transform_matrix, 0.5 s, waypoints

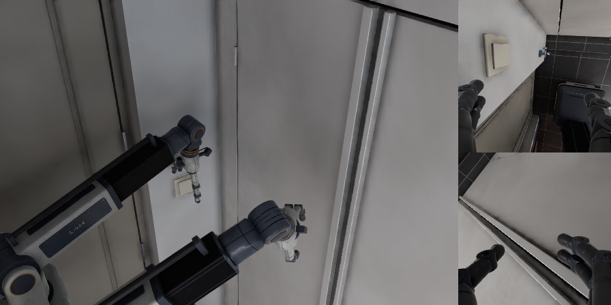R 670 -165 1251, 61 35 -71, 46 57 68, 69, tips 0 -48 146, 12 38 147, -12 38 147. L 613 335 1106, -2 22 -97, 1 -97 -22, 126, tips 0 75 145, 12 -74 147, -12 -74 147. Camera 131 -765 2000, 43 72 -54, 86 -52 -1
right matrix: -0.644 0.457 0.614 0.670 0.742 0.570 0.354 -0.165 -0.188 0.683 -0.706 1.251; gripper: 0.069; thumb: 0.000 -0.048 0.146; index: 0.012 0.038 0.147; middle: -0.012 0.038 0.147
left matrix: 1.000 0.015 -0.018 0.613 0.018 -0.975 0.223 0.335 -0.014 -0.223 -0.975 1.106; gripper: 0.126; thumb: 0.000 0.075 0.145; index: 0.012 -0.074 0.147; middle: -0.012 -0.074 0.147

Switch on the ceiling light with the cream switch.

right matrix: -0.319 0.341 0.885 0.692 0.929 -0.072 0.362 -0.132 0.187 0.937 -0.293 1.318; gripper: 0.046; thumb: 0.000 -0.032 0.145; index: 0.012 0.026 0.146; middle: -0.012 0.026 0.146
left matrix: 1.000 0.016 -0.019 0.635 0.022 -0.913 0.407 0.329 -0.011 -0.408 -0.913 1.054
